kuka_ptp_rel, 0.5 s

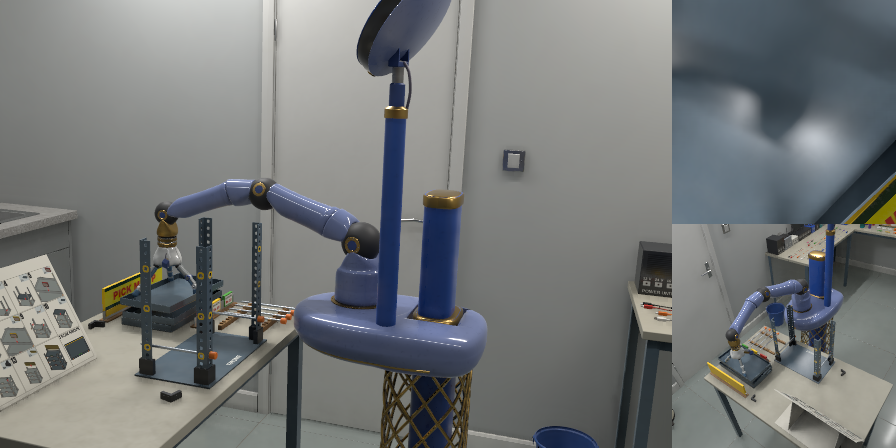R joints 12 67 27 48 -27 69 10, 694 -15 68, 0 0 -100, 100 -1 1, 142, tips 0 -100 132, 95 52 131, -95 51 132. Torso joints 589. Base. Camera -501 1840 738, 32 -93 -20, -94 -33 3

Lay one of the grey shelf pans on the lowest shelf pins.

PTP_REL {A1 0.59, A2 -3.44, A3 0.28, A4 1.32, A5 0.88, A6 2.09, A7 -0.22}
SET_thumb({thumb_x 0.0, thumb_y -1.5, thumb_z -2.8})
SET_index({index_x -1.6, index_y 2.6, index_z -0.7})
SET_middle({middle_x 1.0, middle_y 2.5, middle_z -0.7})
